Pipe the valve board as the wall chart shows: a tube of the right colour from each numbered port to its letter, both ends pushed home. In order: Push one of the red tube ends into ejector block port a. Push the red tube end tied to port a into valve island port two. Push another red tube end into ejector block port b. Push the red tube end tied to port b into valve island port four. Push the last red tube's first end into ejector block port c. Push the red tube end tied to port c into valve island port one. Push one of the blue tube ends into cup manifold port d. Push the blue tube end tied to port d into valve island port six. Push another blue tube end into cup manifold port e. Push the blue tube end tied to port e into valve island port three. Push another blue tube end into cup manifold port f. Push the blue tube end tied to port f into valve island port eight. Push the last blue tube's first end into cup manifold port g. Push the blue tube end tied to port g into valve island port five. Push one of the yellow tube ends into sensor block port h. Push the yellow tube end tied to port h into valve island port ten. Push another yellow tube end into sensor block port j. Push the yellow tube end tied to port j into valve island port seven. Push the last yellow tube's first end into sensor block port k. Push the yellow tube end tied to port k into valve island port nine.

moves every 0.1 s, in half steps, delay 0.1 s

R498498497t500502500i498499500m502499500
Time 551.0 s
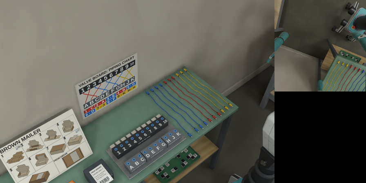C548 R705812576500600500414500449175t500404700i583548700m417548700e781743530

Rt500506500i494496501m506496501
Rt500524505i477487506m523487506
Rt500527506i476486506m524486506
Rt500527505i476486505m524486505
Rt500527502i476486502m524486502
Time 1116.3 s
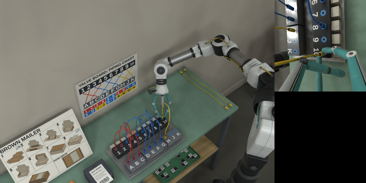C548 R530872537504588453496547588038t500554654i511504700m490502700e611780586

hold
hold
R503500498
hold
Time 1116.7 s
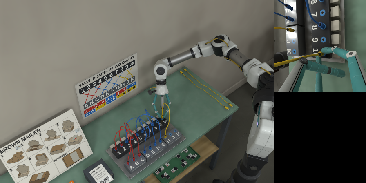C548 R529872536504588453496547588037t500554654i511504700m490501699e610780586

hold
Ri491498497m508499497
Ri491497497m509498497
Rm509497497
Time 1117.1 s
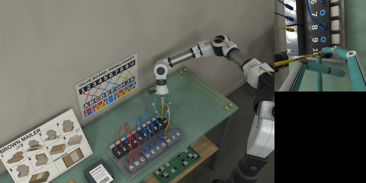C548 R529872537504588453496547588037t500554654i511504700m490501699e610780586

hold
R502500496
hold
hold
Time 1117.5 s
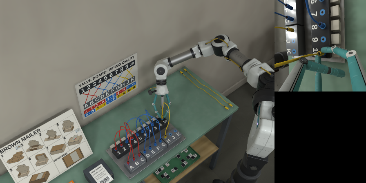C548 R530873537504588453496547588037t500554654i511502700m490499699e610780586

Ri489502499m508507501
Ri484503498m511509501
Ri483506498m513508501
Ri481504496m518505497
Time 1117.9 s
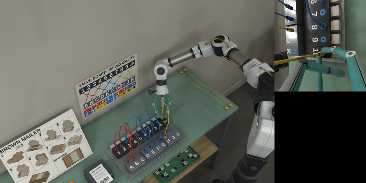C548 R530872536504588453496547588038t500554654i509504701m488506702e610780586

Ri480503495m522501494
Ri479501493m522499493
hold
hold
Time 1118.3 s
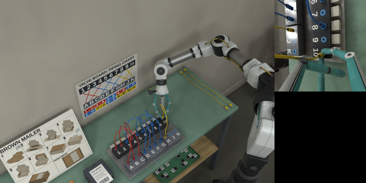C548 R530872536504588453496547588039t500554654i508505701m489511704e610780586

hold
hold
R499500498502500492500
R493500497505500482500
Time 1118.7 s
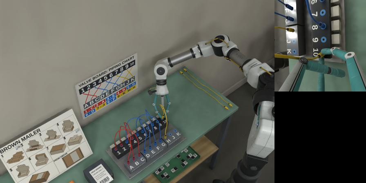C548 R530872536505588453497547588039t500554654i508504701m489511704e610780586

R489502495508500476500
R489502495510500475500
R492502496507500481500
R498500497
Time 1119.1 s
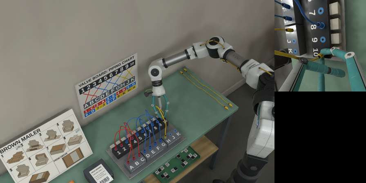C548 R529873536515589456502544590039t500554654i507504700m489512704e603780582

hold
hold
R501500497
R501500497
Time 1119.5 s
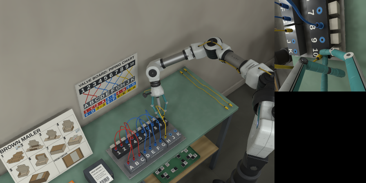C548 R528873536518589457503543590034t500554654i501502698m505514699e599780580

R503500498
R505500497
hold
hold
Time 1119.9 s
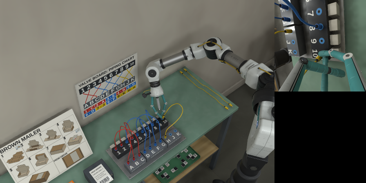C548 R528873536518589457503543590033t500554654i500501698m505514699e599780580

hold
hold
hold
hold
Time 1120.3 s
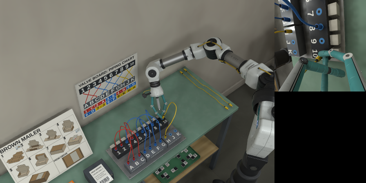C548 R528873536518589457503543590039t500554654i490502695m506513699e599780580

Rm504495498
hold
hold
hold
